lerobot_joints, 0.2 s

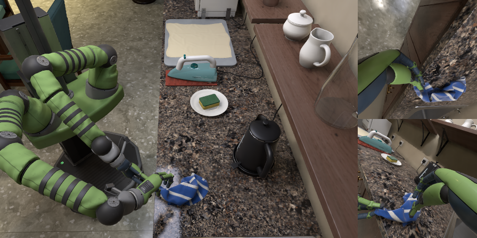R joints 12 59 32 59 17 60 -91, 763 -38 115, 2 42 -91, 5 90 42, 30, tips 14 18 147, 23 64 144, 6 63 144. L joints -79 81 -60 105 -141 -8 30, 679 -19 25, 96 26 -13, 13 3 99, 0, tips 15 -34 146, 24 -48 144, 6 -50 144. Torso joints 479. Camera 1096 -303 991, -45 47 -76, 72 70 1
{"right_j1.pos": 12.1, "right_j2.pos": 59.5, "right_j3.pos": 31.7, "right_j4.pos": 59.1, "right_j5.pos": 16.9, "right_j6.pos": 60.0, "right_j7.pos": -91.4, "right_grip.pos": 26, "right_thumb_x.pos": 14.4, "right_thumb_y.pos": 18.1, "right_thumb_z.pos": 146.6, "right_index_x.pos": 23.0, "right_index_y.pos": 63.6, "right_index_z.pos": 143.9, "right_middle_x.pos": 6.5, "right_middle_y.pos": 63.5, "right_middle_z.pos": 143.7, "left_j1.pos": -78.7, "left_j2.pos": 80.7, "left_j3.pos": -59.9, "left_j4.pos": 105.2, "left_j5.pos": -141.5, "left_j6.pos": -8.0, "left_j7.pos": 29.6, "left_grip.pos": 0, "left_thumb_x.pos": 15.2, "left_thumb_y.pos": -34.3, "left_thumb_z.pos": 146.0, "left_index_x.pos": 23.5, "left_index_y.pos": -48.2, "left_index_z.pos": 143.8, "left_middle_x.pos": 5.8, "left_middle_y.pos": -50.4, "left_middle_z.pos": 143.9, "t1.pos": 478.9}

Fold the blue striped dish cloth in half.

{"right_j1.pos": 12.1, "right_j2.pos": 59.6, "right_j3.pos": 31.7, "right_j4.pos": 59.1, "right_j5.pos": 16.8, "right_j6.pos": 59.9, "right_j7.pos": -91.6, "right_grip.pos": 26, "right_thumb_x.pos": 14.5, "right_thumb_y.pos": 17.9, "right_thumb_z.pos": 146.6, "right_index_x.pos": 23.0, "right_index_y.pos": 63.7, "right_index_z.pos": 143.9, "right_middle_x.pos": 6.5, "right_middle_y.pos": 63.6, "right_middle_z.pos": 143.6, "left_j1.pos": -77.1, "left_j2.pos": 77.3, "left_j3.pos": -61.5, "left_j4.pos": 102.9, "left_j5.pos": -139.7, "left_j6.pos": -15.6, "left_j7.pos": 24.3, "left_grip.pos": 0, "left_thumb_x.pos": 15.8, "left_thumb_y.pos": -40.1, "left_thumb_z.pos": 145.8, "left_index_x.pos": 22.7, "left_index_y.pos": -44.7, "left_index_z.pos": 142.4, "left_middle_x.pos": 5.7, "left_middle_y.pos": -47.5, "left_middle_z.pos": 142.4, "t1.pos": 480.7}
